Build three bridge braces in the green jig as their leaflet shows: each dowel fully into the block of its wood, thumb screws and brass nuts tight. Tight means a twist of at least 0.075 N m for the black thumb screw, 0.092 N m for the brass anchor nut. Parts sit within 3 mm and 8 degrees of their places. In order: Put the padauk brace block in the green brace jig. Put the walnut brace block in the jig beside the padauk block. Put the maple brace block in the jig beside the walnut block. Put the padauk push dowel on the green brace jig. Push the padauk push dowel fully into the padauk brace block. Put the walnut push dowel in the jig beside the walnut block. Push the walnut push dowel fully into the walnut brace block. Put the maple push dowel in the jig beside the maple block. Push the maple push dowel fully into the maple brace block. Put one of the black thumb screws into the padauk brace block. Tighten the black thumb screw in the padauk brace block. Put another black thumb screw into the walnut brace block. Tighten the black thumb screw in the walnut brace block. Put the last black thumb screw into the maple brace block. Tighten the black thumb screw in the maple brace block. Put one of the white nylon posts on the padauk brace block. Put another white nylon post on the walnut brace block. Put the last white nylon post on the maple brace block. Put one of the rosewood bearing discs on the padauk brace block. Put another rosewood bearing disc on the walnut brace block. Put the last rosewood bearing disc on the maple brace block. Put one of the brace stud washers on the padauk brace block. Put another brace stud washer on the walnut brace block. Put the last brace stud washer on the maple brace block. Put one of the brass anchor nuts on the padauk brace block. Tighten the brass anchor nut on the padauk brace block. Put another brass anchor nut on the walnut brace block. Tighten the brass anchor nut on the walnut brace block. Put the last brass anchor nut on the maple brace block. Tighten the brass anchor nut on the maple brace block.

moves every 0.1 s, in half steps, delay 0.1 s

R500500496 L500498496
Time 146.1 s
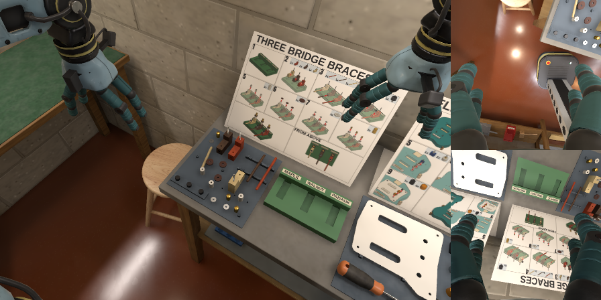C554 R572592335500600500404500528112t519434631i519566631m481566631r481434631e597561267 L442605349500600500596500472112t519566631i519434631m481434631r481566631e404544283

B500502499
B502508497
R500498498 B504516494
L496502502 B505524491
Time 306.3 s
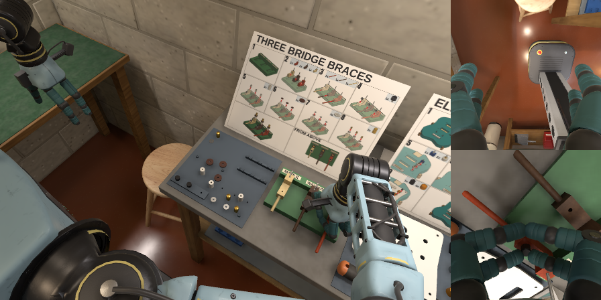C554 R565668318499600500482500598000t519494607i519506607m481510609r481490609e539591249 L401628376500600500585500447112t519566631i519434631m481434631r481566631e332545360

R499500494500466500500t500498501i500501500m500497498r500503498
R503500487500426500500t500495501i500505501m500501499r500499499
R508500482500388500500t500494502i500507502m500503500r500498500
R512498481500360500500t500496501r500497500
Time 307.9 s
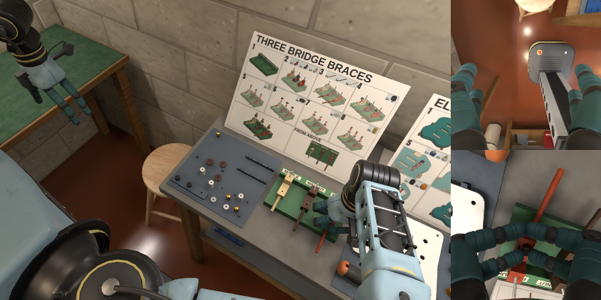C554 R568667314500600500404500529000t519493608i519506608m481510609r481490609e539591247 L401628376500600500585500447112t519566631i519434631m481434631r481566631e332544360

R481500516500652502500i500496497m500493495r500507495e503498514
R487500515500628502500i500496497
R490500512500594502500
R495500505500542500500t500500499i500499498m500495496r500505496
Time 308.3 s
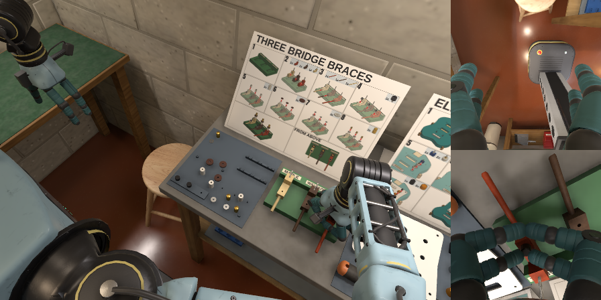C554 R566668317500600500458500591000t519494607i519506607m481510609r481490609e539591248 L401628376500600500585500447112t519566631i519434631m481434631r481566631e332545360

R500500498500494500500t500496501i500503501m500499499r500501499
R504500489500436500500t500494502i500506502m500502500r500498500
R506500482500392500500i500506502m500503500r500497500
R512498481500362500500
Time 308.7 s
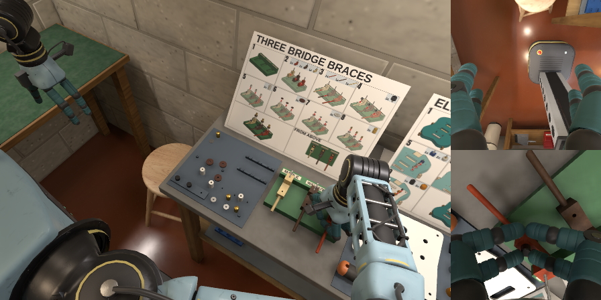C554 R565668317500600500465500594002t519490608i519508608m481510609r481490609e539591248 L401628376500600500585500447112t519566631i519434631m481434631r481566631e332545360

R517498482500350500500
R520498488500346500500e500498500
R521498491500348500500t500505500i500495500m500495500r500505500e501496506
R518498496500372500500r500505500e502496510
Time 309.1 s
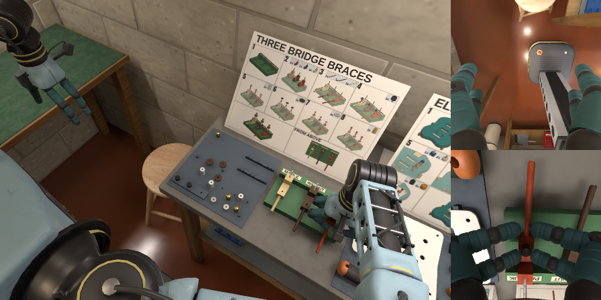C554 R568668314499600500408500539009t519488609i519512609m481513609r481487609e539591247 L401628376500600500585500447112t519566631i519434631m481434631r481566631e332545360

R512500497500406498500t500505500i500495500m500495500r500505500
R504498499500456498500t500505500i500495500m500501500r500499500
R498500498500506498500t500501499i500499499m500498498r500502498
R487500499500564500500t500501498i500497497m500496497r500505497
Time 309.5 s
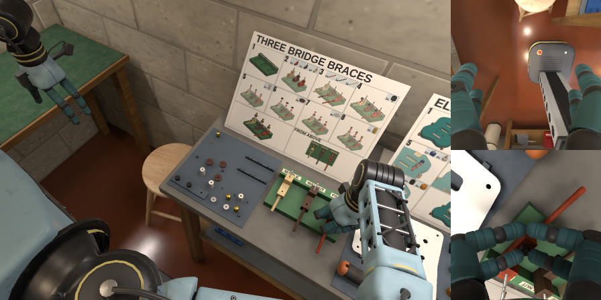C554 R571667314500600500402500482000t519493610i519507609m481510610r481490610e539591248 L401628376500600500585500447112t519566631i519434631m481434631r481566631e332544360

R482500500500610500500r500505497
R477500505500638500500t500501498
R475500509500650500500m500495497r500505497
R478500513500654500500t500502498i500497497m500494496r500506496e501498506
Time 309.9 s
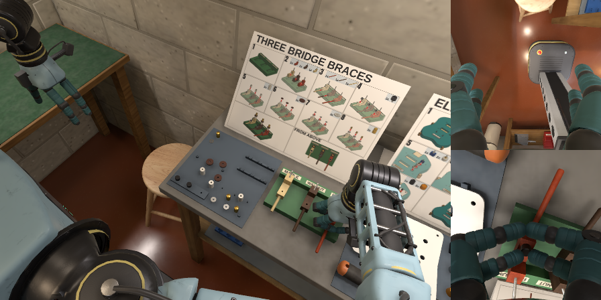C554 R568668314500600500404500530000t519493608i519506608m481510609r481490609e539591247 L401628376500600500585500447112t519566631i519434631m481434631r481566631e332544360

R481500516500650500500i500496497e503498514
R487500515500628500500t500503498m500493495r500507495
R490500512500596500500
R495500507500558500500
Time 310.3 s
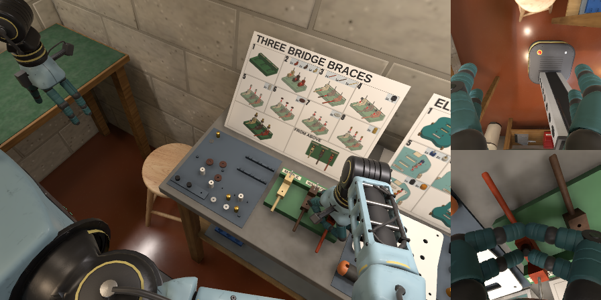C554 R566668317500600500458500591000t519494607i519506607m481510609r481490609e539591248 L401628376500600500585500447112t519566631i519434631m481434631r481566631e332545360

hold
hold
hold
hold
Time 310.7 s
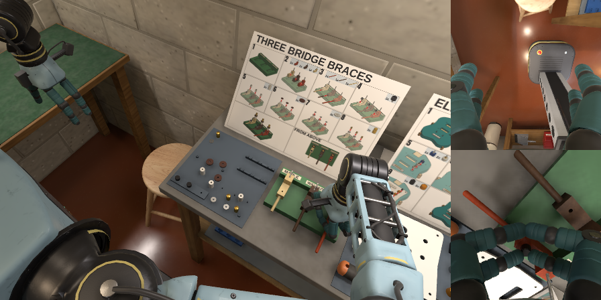C554 R565668318500600500482500598000t519494607i519506607m481510609r481490609e539591249 L401628376500600500585500447112t519566631i519434631m481434631r481566631e332545360

hold
R499500496500486500500t500501499i500497498m500494496
R501500494500466500500t500498501i500501500m500497498r500503498
R503500487500426502500t500495501i500505501m500501499r500499499
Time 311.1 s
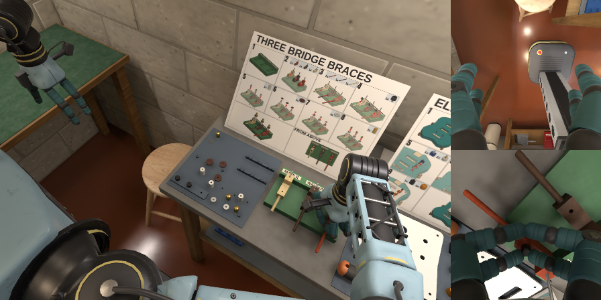C554 R565668318500600500478500598000t519494607i519506607m481510609r481490609e539591249 L401628376500600500585500447112t519566631i519434631m481434631r481566631e332545360

R506500482500388502500t500494502i500506502m500503500r500498500
R512498481500362500500r500497500
R517498484500350500500i500503501
R520498488500346500500t500499500r500499500e500496500
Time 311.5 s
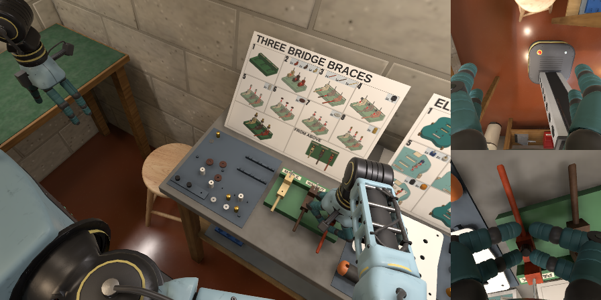C554 R567668315500600500426500567007t519488609i519511609m481512609r481488609e539591247 L401628376500600500585500447112t519566631i519434631m481434631r481566631e332545360

R521498491500348500500t500505500i500495500m500495500r500505500e501496506
R518498496502372500500i500495500m500495500r500505500e501498506
R512498499502406500500t500505500i500495500m500495500r500505500e501498506
R506498499500456500500t500505500i500495500m500501500r500499500
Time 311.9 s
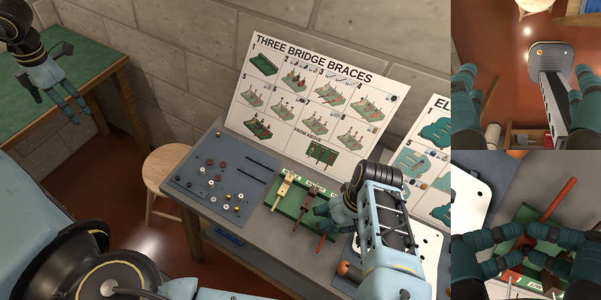C554 R570668314499600500400499493000t519492609i519508609m481510609r481490609e539591247 L401628376500600500585500447112t519566631i519434631m481434631r481566631e332545360

R498500498500506498500t500501499i500499499m500497498r500503498
R487500499500564498500t500501497i500498497m500496496r500505496
R480500500500608498500t500501497i500498497
R476500503500638500500i500497497m500495496
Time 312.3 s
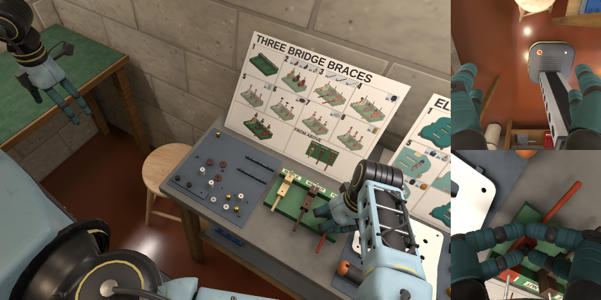C554 R570668314500600500400500501000t519493608i519507608m481510609r481490609e539591247 L401628376500600500585500447112t519566631i519434631m481434631r481566631e332544360

R477500509500650500500m500494496r500506496
R478500513500654500500t500502499i500497498
R481500516500652502500t500502498i500496497m500493495r500507495e503498514
R487500515500628502500
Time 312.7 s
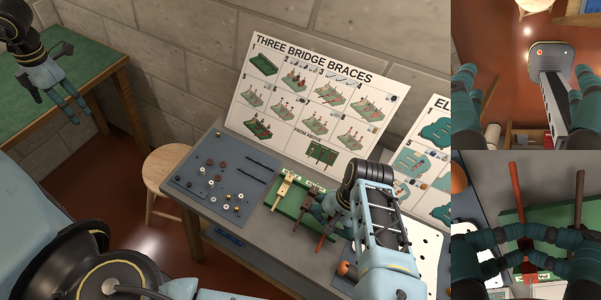C554 R566668316500600500433500575000t519494608i519506607m481510609r481490609e539591247 L401628376500600500585500447112t519566631i519434631m481434631r481566631e332544360

R490500512500596502500
R495500507500558500500
Rt500502499
hold
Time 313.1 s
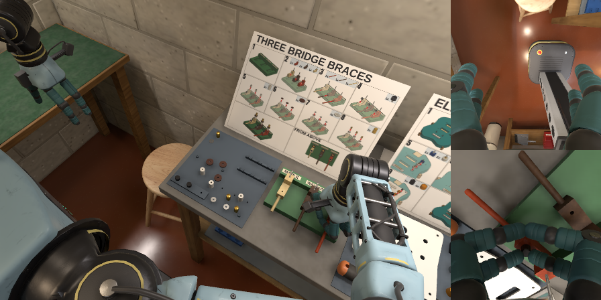C554 R565668318500600500479500598000t519494607i519506607m481510609r481490609e539591249 L401628376500600500585500447112t519566631i519434631m481434631r481566631e332544360

hold
hold
hold
R500500498500492500500i500497498m500494496r500506496
R499500496500478500500t500498500i500501500m500497498r500503498
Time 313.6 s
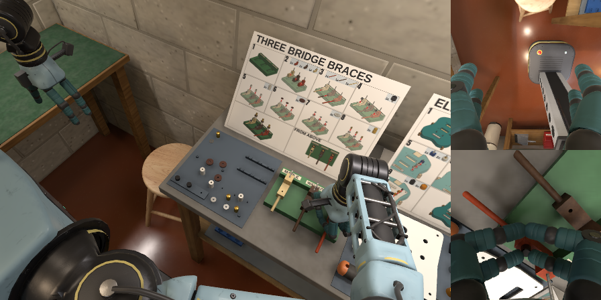C554 R565668318500600500481500598000t519494607i519506607m481510609r481490609e539591249 L401628376500600500585500447112t519566631i519434631m481434631r481566631e332544360

R502500491500452500500t500495501i500505501m500501499r500499499
R503500487500426500500t500494502i500507502m500503500r500498500
R505500487500408500500r500497500
R507498486500400500500
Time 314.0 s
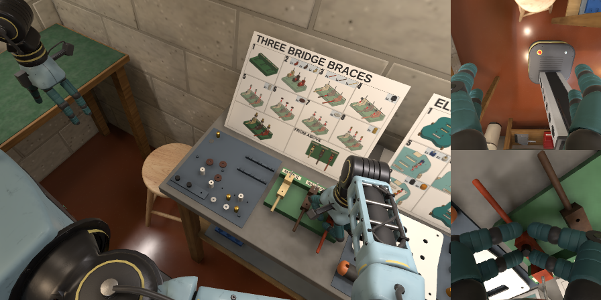C554 R566668316500600500454500589006t519488609i519510608m481511609r481489609e539591248 L401628376500600500585500447112t519566631i519434631m481434631r481566631e332544360

R509498486500398500500r500499500
R510498488500400500500t500505500i500495500m500495500r500505500
R510498492500416500500i500495500m500495500r500505500
R507498494500440500500t500505500i500495500m500495500r500505500
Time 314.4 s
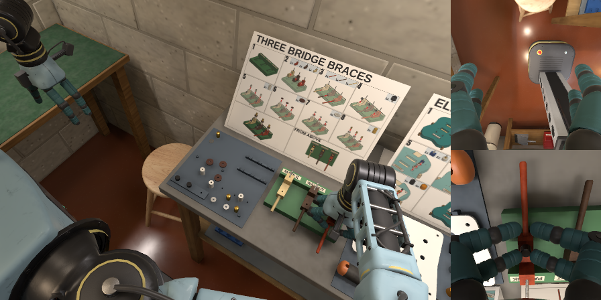C554 R567668314500600500414500550005t519490609i519511609m481511609r481489609e539591247 L401628376500600500585500447112t519566631i519434631m481434631r481566631e332544360

R502500498500474500500t500505500i500495500m500501500r500499500
R498500498500504500500t500501499i500498499m500497498r500503498
R494500501500522500500t500501497i500497497m500495496r500505496
R494500501500530500500t500501498i500498497m500495497r500505497
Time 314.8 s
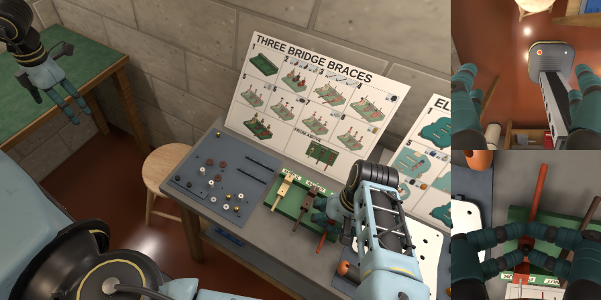C554 R568668314500600500407500537000t519493609i519507609m481510609r481490609e539591247 L401628376500600500585500447112t519566631i519434631m481434631r481566631e332544360

R494500501500534500500
R492500502500534500500t500502499i500498498m500494496r500506496e504494507
R492500502500536500500i500497498
R494500501500536500500t500502498i500496497m500493495r500507495
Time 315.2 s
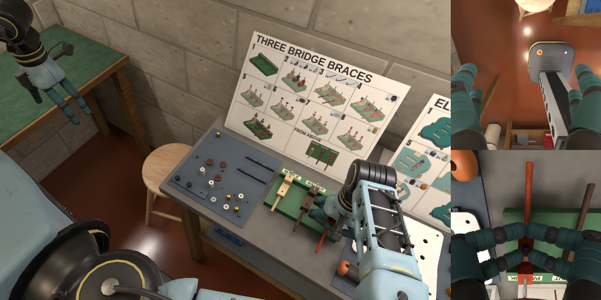C554 R567668315500600500416500554000t519494608i519506608m481510609r481490609e539591247 L401628376500600500585500447112t519566631i519434631m481434631r481566631e332545360

R494500501500534500500t500503498r500508495
R494500501500534500500t500503498i500495497m500492495
R495500503498534500500t500503498i500495496m500491494r500509494
R495500503498534500500t500503497m500491493
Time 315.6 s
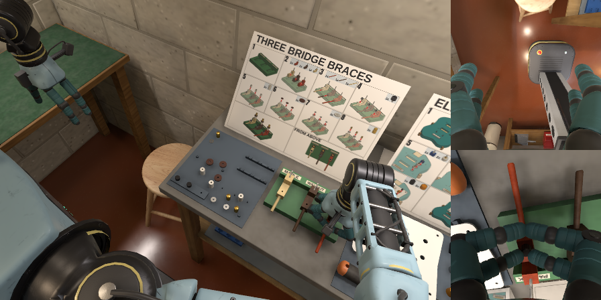C554 R567668315500600500428500569000t519494608i519506607m481510609r481490609e539591247 L401628376500600500585500447112t519566631i519434631m481434631r481566631e331545360

R495500503500536500500t500504497i500494495m500490493r500510493
R495500503500536500500m500490492r500511492
R495500503500534500500t500504497i500493495m500489492
R495500503500534500500m500488491r500512491
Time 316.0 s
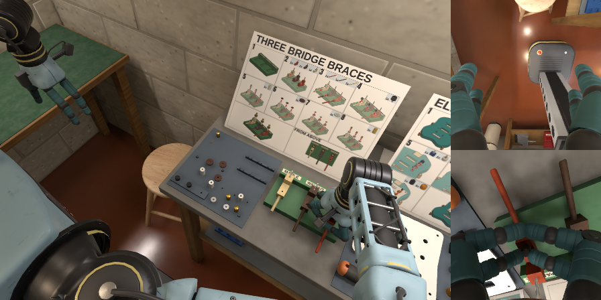C554 R566668316500600500443500582000t519494607i519506607m481510609r481490609e539591247 L401628376500600500585500447112t519566631i519434631m481434631r481566631e331545360

R497500505500534500500t500505496i500492494
R497500505500534500500m500487490r500513490
R497500505500536500500i500491493
R497500505500536500500t500506496m500486489r500514489
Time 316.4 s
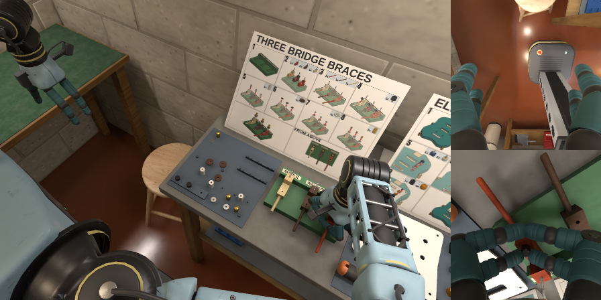C554 R565668317500600500460500592000t519494607i519505607m481510609r481490609e539591248 L401628376500600500585500447112t519566631i519434631m481434631r481566631e331545360

R497500505500536500500t500506495i500491492m500486488r500514488
R497500503500532500500i500490492m500485488r500515488
R498500502500524500500i500490491m500485487r500515487
R498500500t500507495i500489491m500484487r500516487
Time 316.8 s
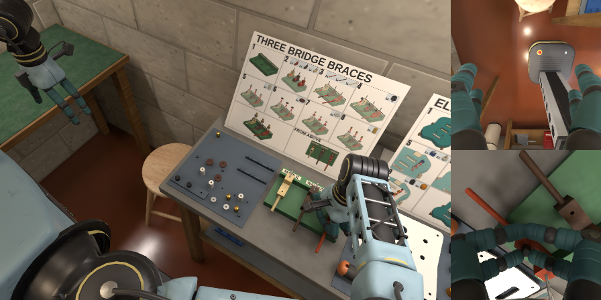C554 R565668318500600500478500598000t519495607i519505606m481510609r481490609e539591249 L401628376500600500585500447112t519566631i519434631m481434631r481566631e331545360

Rt500507494m500484486r500516486
Ri500488490r500517485
Rt500508494m500483485
Rt500508493i500488489m500482484r500518484
Rt500507495i500490491m500484486r500516486
Rt500500499i500498497m500492493r500508493
Rt500492501i500508501m500502498r500498498
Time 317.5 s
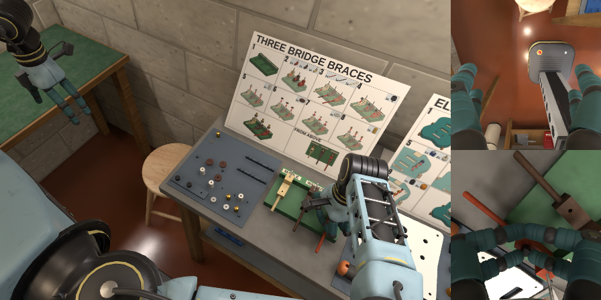C554 R565668318500600500482500598000t519495607i519505606m481510609r481490609e539592249 L401628376500600500585500447112t519566631i519434631m481434631r481566631e331545360

Rt500490502i500511503m500506500r500494500
Rm500507500r500493500
Rm500506501
Rt500498501m500502501r500498501
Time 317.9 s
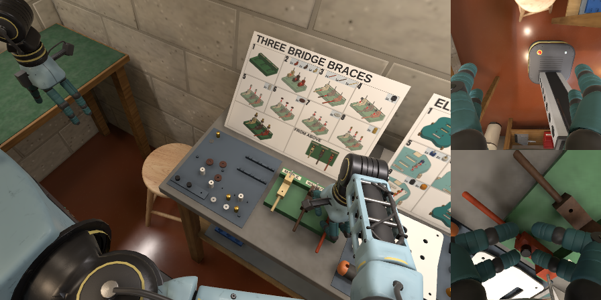C554 R565668318500600499482500598013t519485608i519514609m481515609r481485609e539592249 L401628376500600500585500447112t519566631i519434631m481434631r481566631e331545360

hold
R498492498
R498484498
R488470501502496500500
R469458507500492500500
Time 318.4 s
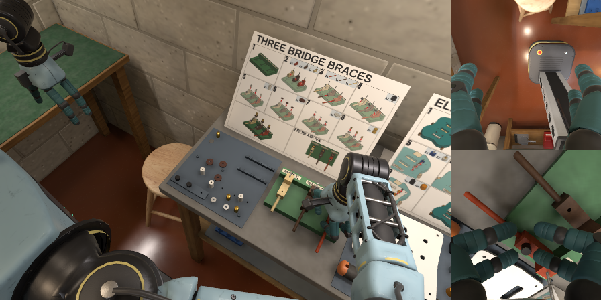C554 R565666318500600500482500598016t519484609i519516609m481516609r481484609e539591249 L401628376500600500585500447112t519566631i519434631m481434631r481566631e331545360

R440450515500484500500
R407452522500476500500
R381458528500470500500
R366464531500466502500e503490514
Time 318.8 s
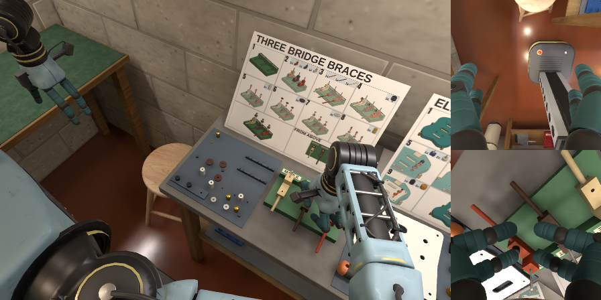C554 R555659320500600500473500596016t519484609i519516609m481516609r481484609e539590247 L401628376500600500585500447112t519566631i519434631m481434631r481566631e331545360

R358470535500464502500
R354478536500462502500
R352484536498462502500
R352488536498462502500
